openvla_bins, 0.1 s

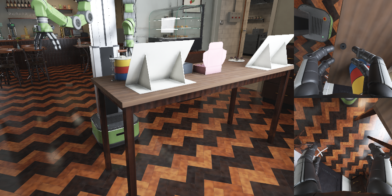R -638 -321 1226, 2 94 34, 97 6 -22, 126, tips 18 -74 147, 18 74 147, -18 74 147, -18 -74 147. L -133 -302 1494, 1 94 35, 68 25 -69, 44, tips 18 30 147, 18 -30 147, -18 -30 146, -18 31 147. Base. Camera 1160, -2 -94 -34

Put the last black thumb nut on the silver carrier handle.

128 128 128 128 128 128 255 128 128 128 128 128 128 128 128 128 128 128 128 129 140 133 128 135 129 89 128 128 128 128 128 128 128 128 128 128 128 128 128 128 128
